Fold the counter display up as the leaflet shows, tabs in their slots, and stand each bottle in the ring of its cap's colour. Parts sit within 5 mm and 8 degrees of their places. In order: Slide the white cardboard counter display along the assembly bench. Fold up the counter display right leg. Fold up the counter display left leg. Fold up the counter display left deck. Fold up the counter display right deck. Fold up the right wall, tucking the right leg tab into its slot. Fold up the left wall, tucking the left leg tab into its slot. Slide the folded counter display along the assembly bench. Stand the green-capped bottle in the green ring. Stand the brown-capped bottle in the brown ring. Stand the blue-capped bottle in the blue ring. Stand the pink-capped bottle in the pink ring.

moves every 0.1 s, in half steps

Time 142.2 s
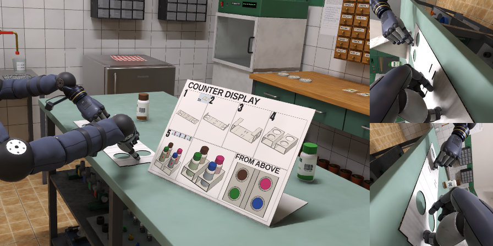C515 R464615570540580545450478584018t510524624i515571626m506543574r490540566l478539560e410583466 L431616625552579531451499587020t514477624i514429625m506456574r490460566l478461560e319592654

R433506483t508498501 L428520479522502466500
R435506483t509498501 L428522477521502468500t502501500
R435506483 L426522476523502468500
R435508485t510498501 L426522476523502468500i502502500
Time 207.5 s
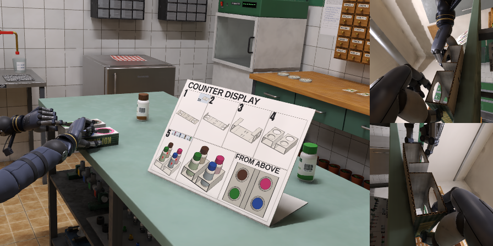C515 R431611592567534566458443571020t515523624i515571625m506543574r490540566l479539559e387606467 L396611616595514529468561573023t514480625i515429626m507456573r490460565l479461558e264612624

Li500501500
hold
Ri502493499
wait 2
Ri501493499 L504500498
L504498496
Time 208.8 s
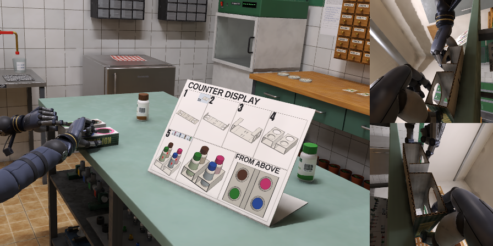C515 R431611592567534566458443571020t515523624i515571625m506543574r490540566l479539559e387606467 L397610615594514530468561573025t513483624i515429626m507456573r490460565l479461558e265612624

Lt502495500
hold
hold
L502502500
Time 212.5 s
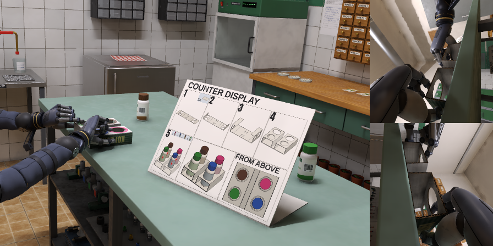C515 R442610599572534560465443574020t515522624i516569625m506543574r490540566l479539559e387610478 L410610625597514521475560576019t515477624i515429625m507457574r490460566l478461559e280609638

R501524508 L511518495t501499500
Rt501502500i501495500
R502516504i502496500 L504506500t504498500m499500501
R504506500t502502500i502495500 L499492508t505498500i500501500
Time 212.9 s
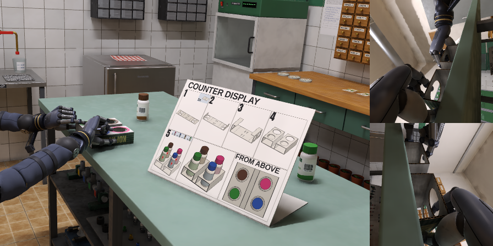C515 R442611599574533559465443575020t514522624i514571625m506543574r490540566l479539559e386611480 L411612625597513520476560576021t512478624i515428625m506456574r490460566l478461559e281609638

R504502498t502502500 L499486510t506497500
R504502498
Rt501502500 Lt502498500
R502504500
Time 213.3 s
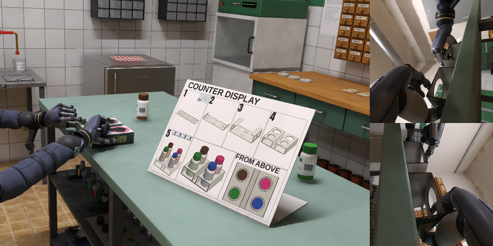C515 R443610599573534559465444575019t516522625i516570626m506543574r490540566l479539559e386610479 L411610626597514520476561576019t517477625i515429625m506456575r490460566l478461559e280608640

Ri501496499 Lt500499500
R504498496 L498494504t499499500
R507488491 L495482510
R507484491t500502499i500497499 L495480512t498500500
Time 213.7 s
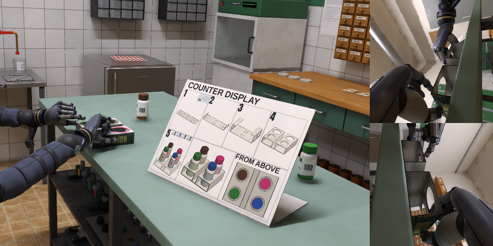C515 R444609598573535559465445576017t516524625i516567625m506543574r490540566l479539559e386610478 L410608628597514520476561576018t517476625i515429625m506456575r490460566l478461559e279608641

R505488494t499500500i499500500 L497488506t498501500
Rt499499500i499503501 L500496500
Rt499498500i499504500
Ri499503500
hold
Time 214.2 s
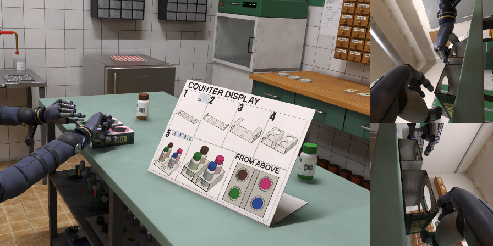C515 R444608597573535559465444576020t515523624i515571625m506543574r490540566l479539559e387610478 L410607628597514520476561576019t515477625i515429625m506456575r490460566l478461559e279607642

hold
R498498500
hold
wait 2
R500498500 L500498500
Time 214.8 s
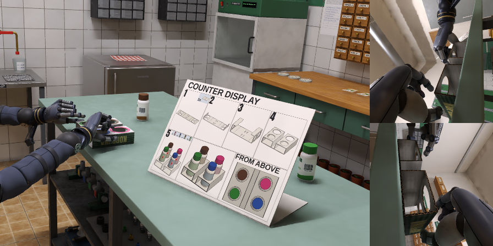C515 R444608597573534559466445576020t515522624i515571625m506543574r490540566l479539559e387610478 L410607628597514520476561576019t515477625i515429625m506456575r490460566l478461559e279607642

R500492500e500490500 L500492500e500490502
R500482500e500480498 L500482500e500480502
R500472498e500470498 L500472500e500470500
R500464498e500464500 L500464500e500464500
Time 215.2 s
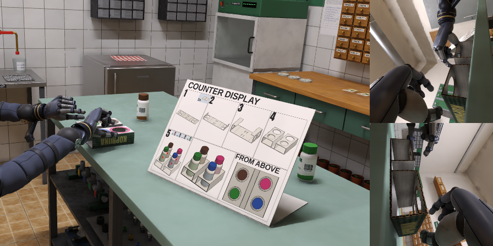C515 R444603597573535559466444576020t515522624i515571625m506543574r490540566l479539559e387606478 L410602628597514520476561576019t515477625i515429625m506456575r490460566l478461559e279603642

R498456500e498460500 L500456500e500458502
R498448500e498460502 L500448500e498454504
R500450500e498458502 L498450500e498456502
R500454500e500458502 L498452500e498456502
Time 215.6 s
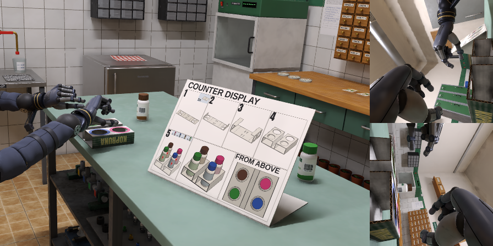C515 R444593597573535559466444576020t515522624i515571625m506543574r490540566l479539559e386598478 L410591628597514520476561576019t515477625i515429625m506456575r490460566l478461559e279594642

R500456500e500458500 L500456500e500458500
R500456500e500458500 L502458500e500458500
R500460500e500458500 L500462500e500460498
R500460500e500458500 L500460500e500458500
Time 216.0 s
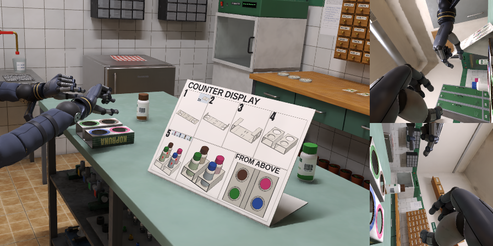C515 R444583597573535559466444576020t515522624i515571625m506543574r490540566l479539559e386589478 L410582628597514520476561576019t515477625i515429625m506456575r490460566l478461559e279585642

R500460500e500458500 L500460500e500458500
R500458500e500458500 L500458500e500458500
R500460500e500458500 L500458498e498460498
R500458500e500458500 L500456500e500458500
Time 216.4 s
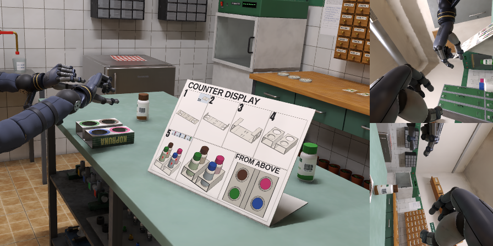C515 R444574597573534559465445576020t515522624i515571625m506543574r490540566l479539559e386580478 L410573628597514520476561576019t515477625i515429625m506456575r490460566l478461559e279576642

R500458500e500458500 L500460500e500458500
R500458500e500458500 L500458500e500458500
R500458500e500458500 L500456500e500458500
R500456500e500458500 L498456500e498458500
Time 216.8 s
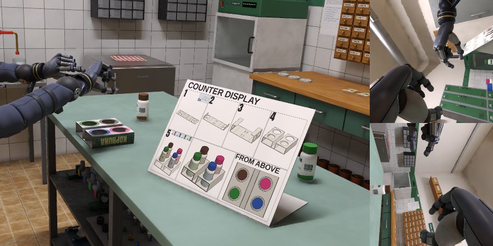C515 R444565597573535559466445576020t515522624i515571625m506543574r490540566l479539559e386571478 L410564628597514520476561576019t515477625i515429625m506456575r490460566l478461559e279567642

R498458500e500458500 L498458500e498458500
R498460500e500458498 L500460500e500458500
R500458500e500458498 L500460500e500458500
R500458500e500458500 L500460500e500458500
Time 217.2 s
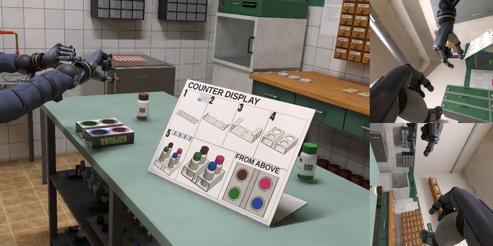C515 R444556597573535559466444576020t515522624i515571625m506543574r490540566l479539559e386562478 L410555628597514520476561576019t515477625i515429625m506456575r490460566l478461559e279558642

R500458500e500458500 L500458500e500458500
R500460500e500458498 L500458500e500458500
R500460500e500458498 L500460500e500460498
R500466500e502456498 L500466500e500462496
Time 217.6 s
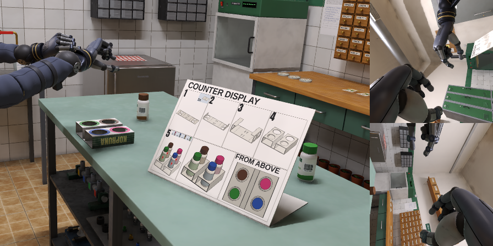C515 R444548597573534559465444576020t515522624i515571625m506543574r490540566l479539559e386553478 L410547628597514520476561576019t515477625i515429625m506456575r490460566l478461559e279549642

R500476500e502462496 L500474498e501466494
R500484500e500476498 L500484498e500478496
Re500492500
hold
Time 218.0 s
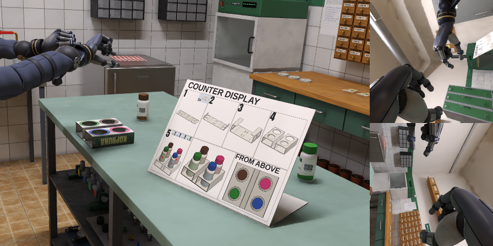C515 R444545597573535559466445576020t515522624i515571625m506543574r490540566l479539559e387547478 L410544628597514520476561576019t515477625i515429625m506456575r490460566l478461559e279544642

hold
hold
hold
R511512469 L468508541485486507500t500502500i500499500
R522526440500498500500 L435518582473472513500t500503500i500498500
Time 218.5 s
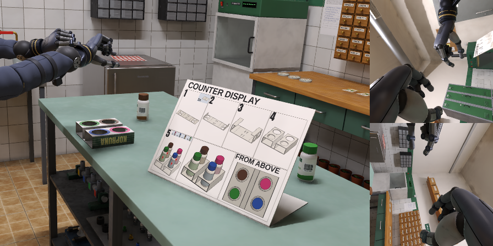C515 R445546595573535559466444576020t515522624i515571625m506543574r490540566l479539559e388546475 L408545631596516523472563572020t515477625i515428625m506456575r490460566l478461559e276544641

R526532424 L418522594468466515500
R523530428 L418522592468466515500t500502500i500498500
R517520455 L420524596466466515500
R507508487 L421524600466464515500t500502500i500498500
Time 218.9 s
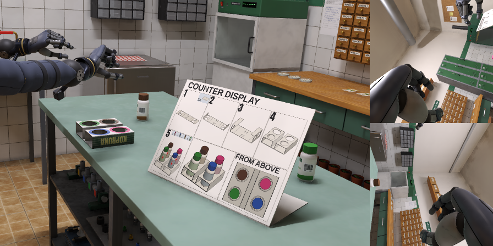C515 R449552581573534559465444575020t515522624i515571625m506543574r490540566l479539559e394535462 L391550652586534539450573547024t515480625i515426625m506456575r490460566l478461559e260542634

L419524602466464517500
L417520602466466517500t500503500i500498500
L417522600466466515500
L418524598468464515500t500503500i500498500
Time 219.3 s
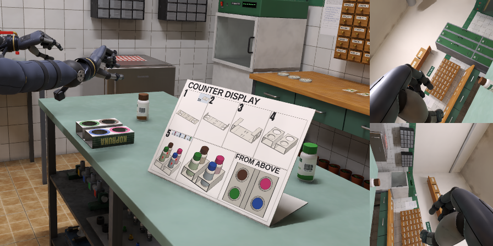C515 R449552582573534559465445575020t515522624i515571625m506543574r490540566l479539559e394535462 L373556674570554547434573514027t515482625i515424625m506456575r490460566l478461559e249538630

R500500498 L417524600468464517500
L419522602466464517500t500502500i499498500
L421524602466464517500
L421526600466464517500t500502500i500498500
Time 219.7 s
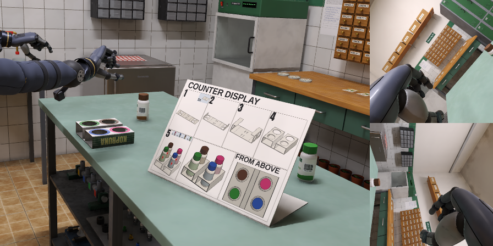C515 R449552582573534559465444575020t515522624i515571625m506543574r490540566l479539559e394535462 L355562695550573547426564479030t515485625i515422625m506456575r490460566l478461559e243532632

L421526600468466517500i500498500
L419526600468466517500t500502500i500497500
L419524600468464517500t500502500i500498500
L419522600468464517500t500503500i500498500
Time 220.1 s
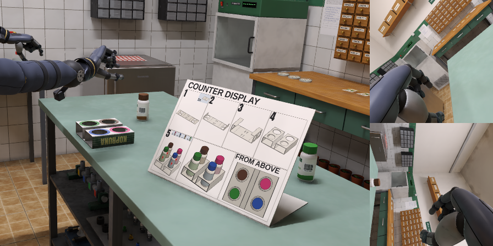C515 R449552582573534559465444575020t515522624i515571625m506543574r490540566l479539559e394535462 L337568716530588537429546447034t515487625i515419625m506456575r490460566l478461559e241523641

L419520600468466515500t500502500
L419524602466466517500t500502500i500498500
L421528604466466517500
L425526605468468517500t500502500i500498500
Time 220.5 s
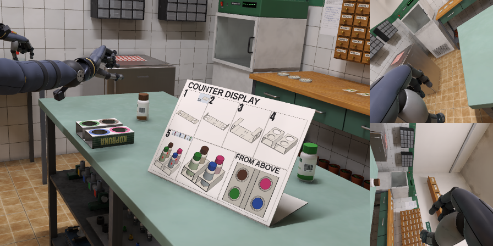C515 R449552582573534559465445575020t515522624i515571625m506543574r490540566l479539559e394535462 L320574737512598518442522422037t515489625i515417625m506456575r490460566l478461559e246508655

L434520590474472513500
L444514573481476512500
L451514561483480510500
L467510543487486507500
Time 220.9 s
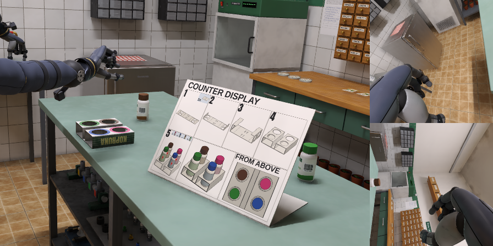C515 R450552582573535559465445575020t515522624i515571625m506543574r490540566l479539559e394535462 L307578754501600503456503410039t515490625i515416625m506456575r490460566l478461559e258506664

L486506517
hold
hold
L500498500500500500500
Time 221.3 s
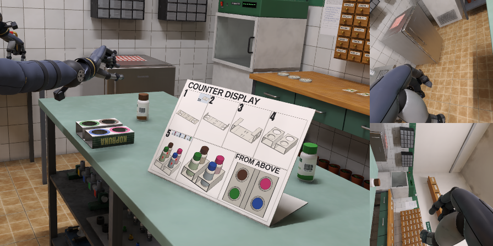C515 R449552582573535559465445575020t515522624i515571625m506543574r490540566l479539559e394535462 L305578756500600500458500409039t515490625i515416625m506456575r490460566l478461559e261508665

hold
L502502500 B500500499
B500500493
B500500482
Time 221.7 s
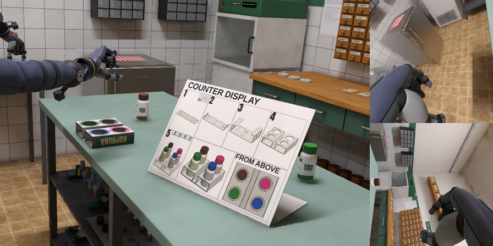C515 R450552581573535559465445576020t515522624i515571625m506543574r490540566l479539559e394535461 L306579756500600500458500409039t514490625i515416625m506456575r490460566l478461559e263508666

B500500469
R502500496 L504498498 B500500458
R503500494 B500500448
L504498498 B500500439
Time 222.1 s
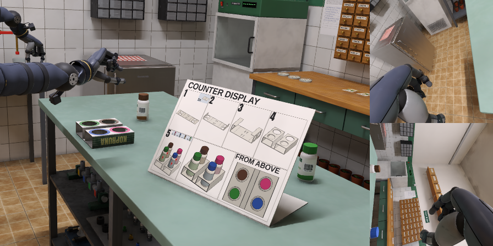C515 R454552564580534550474445579020t515522624i515571625m506543574r490540566l479539559e384535451 L332579754500600500448500415039t514490625i515416625m506456575r490460566l478461559e278508670

L504498498 B499500432
B499500427
R498500498 B499500423
L500498498 B500500421
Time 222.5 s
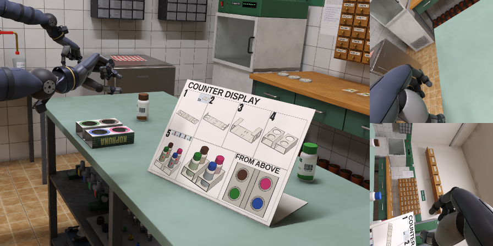C515 R456552531588534532492445583020t515522624i515571625m506543574r490540566l479539559e364535436 L378579743500600500431500428039t514490625i515416625m506456575r490460566l478461559e307508672

B499500421
B499500423
B499500427
B499500434
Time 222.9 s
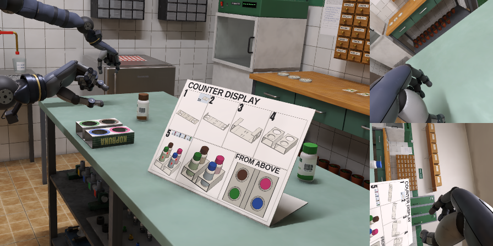C515 R451552496593535511511445582020t515522624i515571625m506543574r490540566l479539559e340535425 L423578721500600500416500446039t515490625i515416625m506456575r490460566l478461559e338508668

B499500442
L498500502 B500500451
B500500461
R502500502 L498500502 B499500473
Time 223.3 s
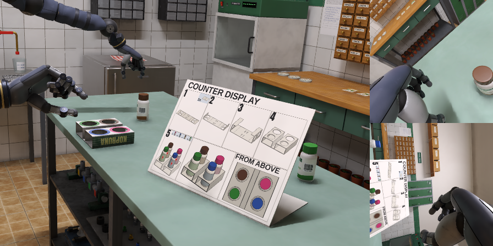C515 R443552475594535497523444580020t515522624i515571625m506543574r490540566l479539559e322535421 L449578701500600500409500459039t515490625i515416625m506456575r490460566l478461559e357508661

L498500504 B499500485
R499498506 L495500506 B501500493
R500498504 B508500493
B518499487
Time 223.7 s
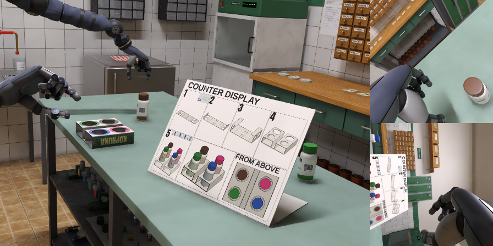C515 R441552470594534493526445579020t515522624i515571625m506543574r490540566l479539559e319535421 L456578696500600500407500463039t514490625i515416625m506456575r490460566l478461559e363508659

B528499480
B538499476
R509506493 L509502493 B547499471
B554498462
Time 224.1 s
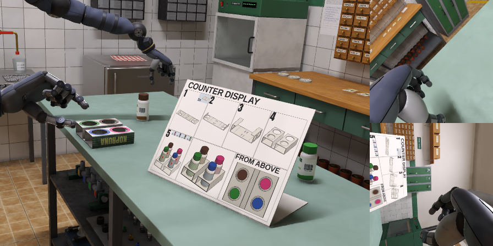C515 R450552454593534485533445576020t515522624i515571625m506543574r490540566l479539559e324535415 L484578677500600500404500471039t514490625i515416625m506456575r490460566l478461559e388508649

R500502498 B559498455
R498500496502500500500 B564498451
L501498494 B567497449
L503498494 B569497446
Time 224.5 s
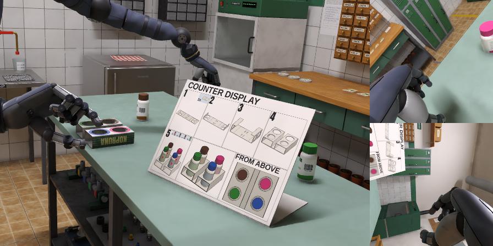C515 R461552424589535472544444570020t515522624i515571625m506543574r490540566l479539559e330535405 L529579640500600500401500485039t514490625i515416625m506456575r490460566l478461559e429508627

B569497446
B567497447
B564497448
B559498453
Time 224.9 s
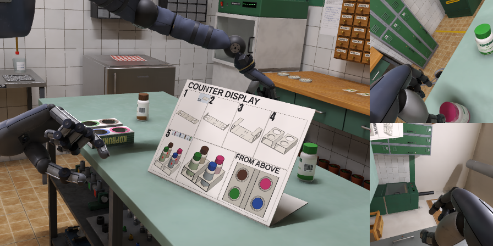C515 R469552391584535458555444562020t515522624i515571625m506543574r490540566l479539559e336535393 L570579593499600500400499501039t515490625i515416625m506456575r490460566l478461559e469508596

B553498458
B546499463
R498498504 L496498504 B537499470
L495498506 B528499478
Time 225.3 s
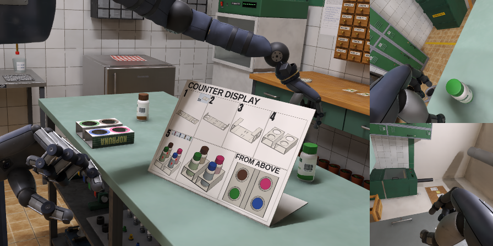C515 R471553367578535449561444556020t515522624i515571625m506543574r490540566l479539559e339535384 L594579557499600500401499513039t515490625i515416625m506456575r490460566l478461559e494508571

B518500485
R495496508 L495496510
hold
L495498508
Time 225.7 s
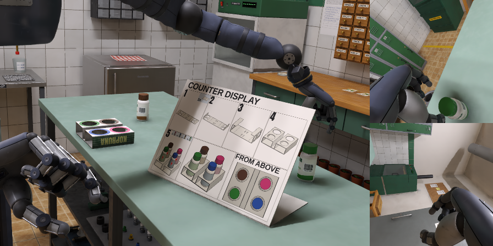C515 R471553362577535447562444554020t515522624i515571625m506543574r490540566l479539559e340535382 L598579550499600500401499515039t515490625i515416625m506456575r490460566l478461559e499508566

hold
hold
hold
hold
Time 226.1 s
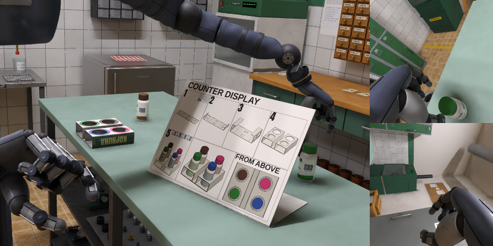C515 R470553362577535447563444554020t515522624i515571625m506543574r490540566l479539559e340536382 L598579549500600500401500515039t515490625i515416625m506456575r490460566l478461559e499508566

hold
hold
hold
L496530504t500499500i500501500
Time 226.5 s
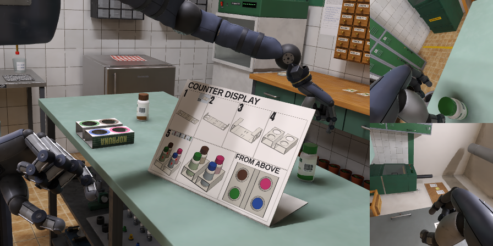C515 R470552362577535446563444554020t515522624i515571625m506543574r490540566l479539559e340535383 L598578549500600500401500515039t515490625i515416625m506456575r490460566l478461559e499508565

L493558505t500497500i500503500
L494568503t501491500i501509500m501500499r500500499
L498556502t500498500i500503500r500499500
L498536500t500496500i500505500r500499500
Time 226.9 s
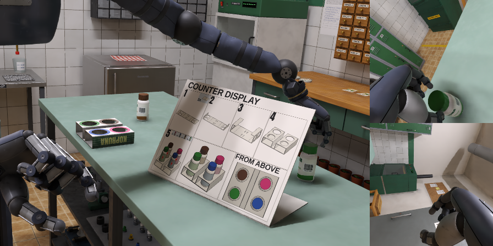C515 R470552362577535447563444554020t515522624i515571625m506543574r490540566l479539559e340535383 L597591550499600500401499515030t515484625i515423625m506456574r490460566l478461559e499515560

L500514500t500497500i500505500r500500501
L500504500i500505500
Lt501496500i500505500
L498502500t500500499i499505500
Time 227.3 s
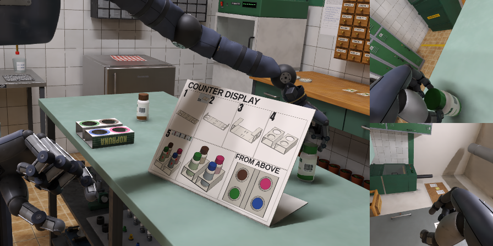C515 R470552362577535447563444554020t515522624i515571625m506543574r490540566l479539559e340535383 L597593550500600500401500515027t515483625i515426625m507456574r490460567l478461559e499517558

L500504500t501491499i501508499r500500499
Lt502476495i503522494m500500497r500500497l500500498
Lt503462488i505534487l501500497
Lt504461486i506536485m500500497r500500497
